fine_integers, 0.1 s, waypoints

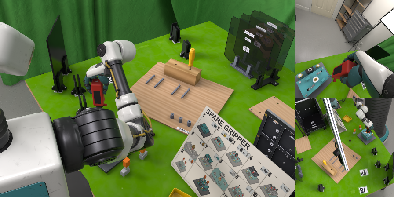R 527 -312 278, -1 1 -100, 63 77 0, 36, tips 8 22 124, 22 70 125, 5 75 126, -13 64 121, -28 67 109. Base. Camera -435 -99 1088, 69 -31 -66, -38 -92 3
52663,-31187,27792,-10492,-29462,-102,3591,835,2160,12357,2250,7006,12546,518,7496,12635,-1267,6426,12150,-2784,6655,10910,0,0,0

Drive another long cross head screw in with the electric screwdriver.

52576,-31130,29448,-10553,-29482,-68,2014,1738,6037,10876,2052,4816,11834,436,5865,12142,-1267,6086,12043,-2777,6643,10908,-29,-10,-10
